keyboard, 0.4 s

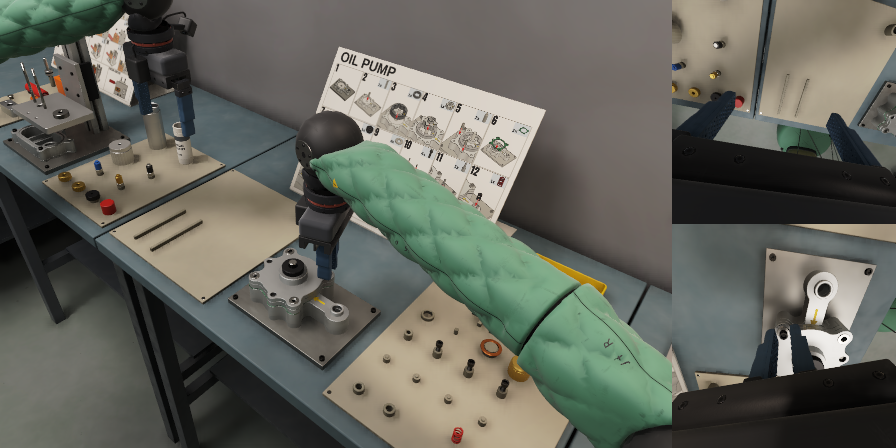R 2 533 587, 0 100 0, -33 0 -94, 16. L -282 405 818, -1 100 0, 77 0 -64, 110. Base. Camera 1388, 2 61 79, 100 -3 0

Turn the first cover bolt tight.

R> q24
